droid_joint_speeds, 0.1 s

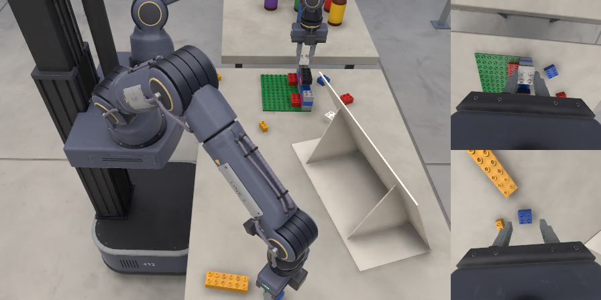R joints 33 40 -17 73 -4 54 -4, 429 -573 58, 0 0 -100, 63 77 0, 56. L joints 12 49 21 77 -41 63 -66, 568 217 91, 0 0 -100, 100 0 0, 30. Torso joints 455. Base. Camera 328 -894 851, -2 67 -75, 100 3 0

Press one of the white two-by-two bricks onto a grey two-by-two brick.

[0.00, 0.00, 0.00, 0.00, 0.00, 0.00, 0.00, 0.49, 0.00, 0.03, -0.01, 0.00, -0.01, -0.03, 0.01, 1.00, 0.000, 0.000, 0.000, 0.00]
